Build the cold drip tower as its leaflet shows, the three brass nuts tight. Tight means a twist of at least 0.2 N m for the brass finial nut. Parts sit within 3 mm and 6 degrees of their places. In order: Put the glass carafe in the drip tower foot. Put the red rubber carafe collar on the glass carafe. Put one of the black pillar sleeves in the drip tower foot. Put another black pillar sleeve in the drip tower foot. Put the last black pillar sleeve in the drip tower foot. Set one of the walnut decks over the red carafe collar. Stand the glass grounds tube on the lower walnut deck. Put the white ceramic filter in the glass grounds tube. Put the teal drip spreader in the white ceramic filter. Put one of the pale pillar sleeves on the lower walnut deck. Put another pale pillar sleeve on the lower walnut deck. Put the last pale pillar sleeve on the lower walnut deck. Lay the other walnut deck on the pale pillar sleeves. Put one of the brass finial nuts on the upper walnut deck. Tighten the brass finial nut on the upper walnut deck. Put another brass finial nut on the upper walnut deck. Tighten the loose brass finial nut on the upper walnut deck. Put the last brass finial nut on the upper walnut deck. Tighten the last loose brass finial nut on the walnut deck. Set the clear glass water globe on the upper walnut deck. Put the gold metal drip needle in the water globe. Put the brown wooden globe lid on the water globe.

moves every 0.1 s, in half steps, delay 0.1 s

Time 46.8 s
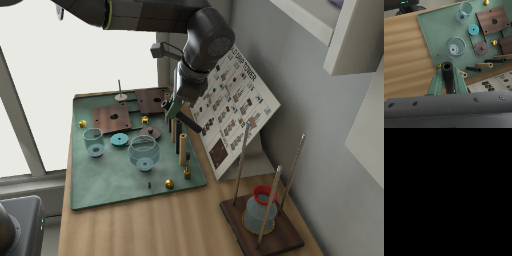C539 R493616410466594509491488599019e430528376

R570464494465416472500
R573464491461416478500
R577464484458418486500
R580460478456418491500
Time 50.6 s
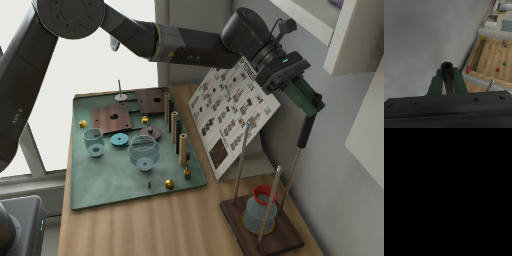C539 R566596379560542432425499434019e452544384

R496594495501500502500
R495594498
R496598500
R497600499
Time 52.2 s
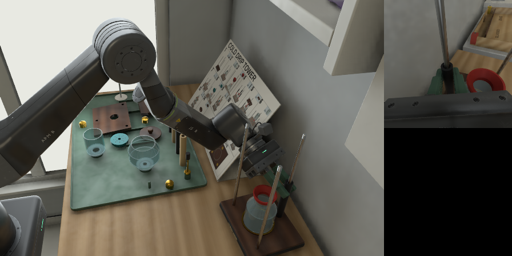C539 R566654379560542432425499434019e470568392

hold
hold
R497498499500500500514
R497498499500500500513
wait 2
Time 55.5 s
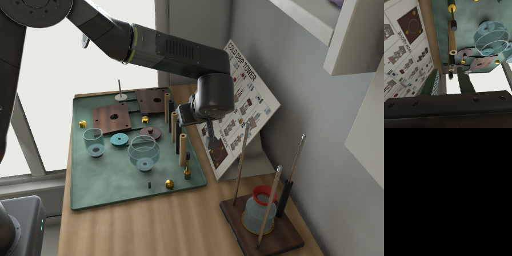C539 R502639430478573565406501467036e445536375

R474540525
R486526513
R493512503
hold
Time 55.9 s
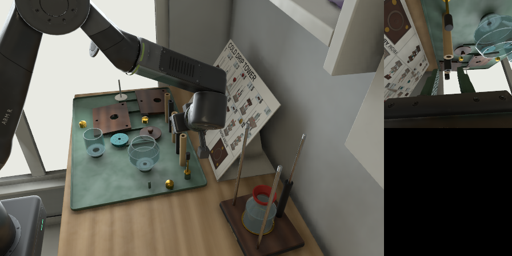C539 R499646433476570567406501466036e448538377

hold
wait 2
R496506506
R492514517503500501500
R490526531
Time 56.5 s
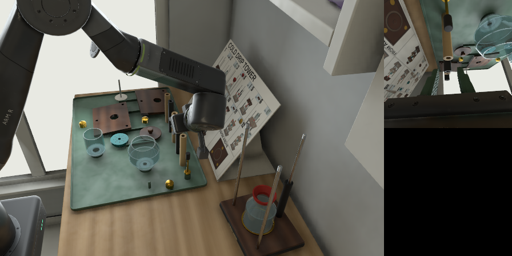C539 R498647434476570567406500466036e448539377

R487536539500502500500
R484540542
R484540538
R488532527
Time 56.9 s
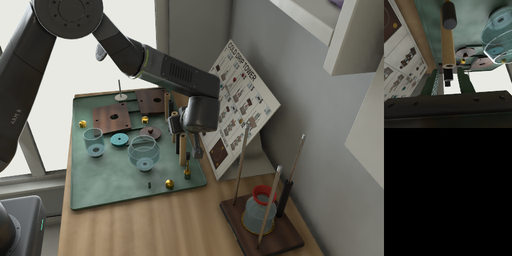C539 R496656444476570568406500467036e451544384

R491520518
R494508507
hold
hold
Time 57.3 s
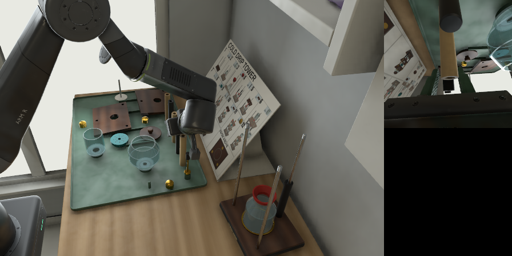C539 R495659447476570568406500467036e452545386

R499498498500500500464
hold
hold
hold
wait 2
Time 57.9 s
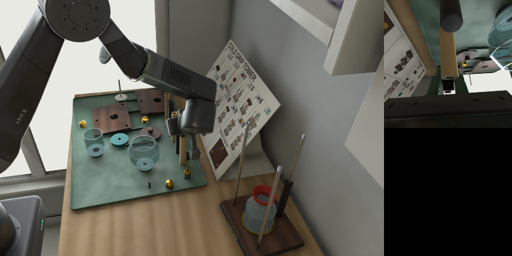C539 R495659447476570568406500467020e452545386

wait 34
R499484498
R500466500
R499442498
R499422498
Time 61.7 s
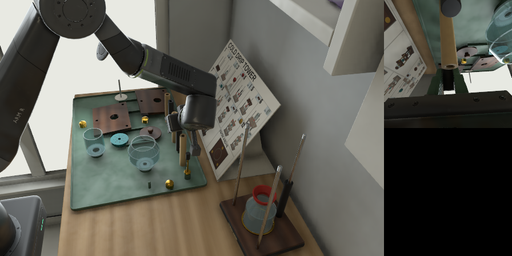C539 R495652447476570568406500467020e449542385

R502398495500504500500
R508382488500512500500
R517378470500520500500
R524384452502528499500
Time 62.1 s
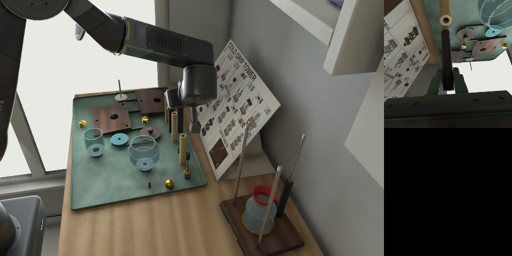C539 R496632445480570569404500473020e440534380

R533392438502534499500
R538398430500538500500
R545406422501542502500
R551414415503546501500
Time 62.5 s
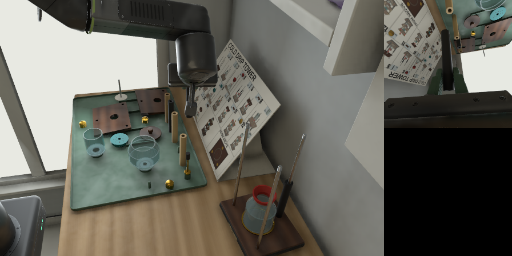C539 R504609431499570572400500499020e426524368

R553420409503546501500
R553422405501546502500
R556426402499548503500
R557432399496548502500
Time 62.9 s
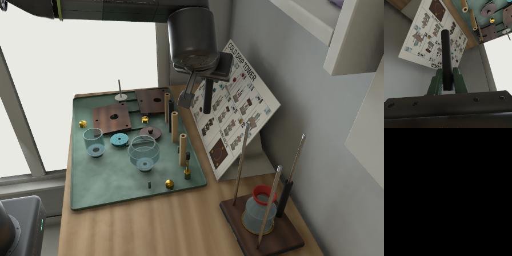C539 R516591411523569569406498533020e416519359

R558438396496548502500
R560444391496548502500
R562456386497548499500
R565468384498544496500
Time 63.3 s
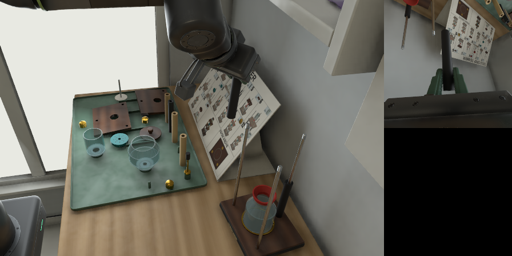C539 R529579388544571555423498564020e411518355

R563488387498536496500
R560508395498528496500
R550524417499520498500
R538530439499512498500
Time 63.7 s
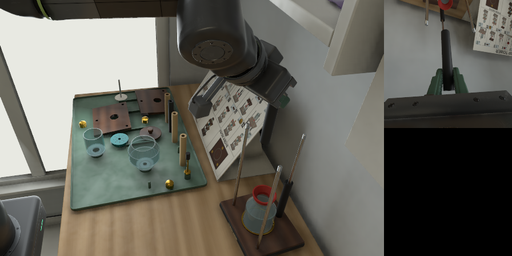C539 R542577364558570542441499581020e416519352

R524526462
R511518482
R503508492
hold
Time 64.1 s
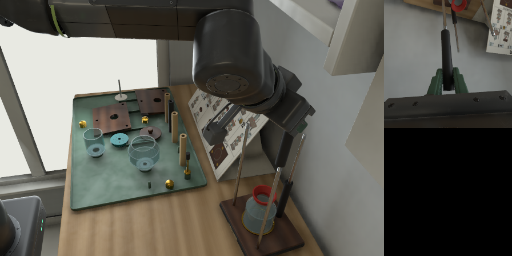C539 R547582357559570540444500583020e422521350

hold
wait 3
R497498503
hold
R496498502
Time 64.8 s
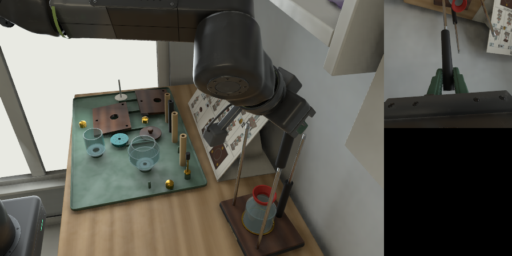C539 R548583357559570540444500583020e422521350

hold
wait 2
R497502503
R498506505
R500506504
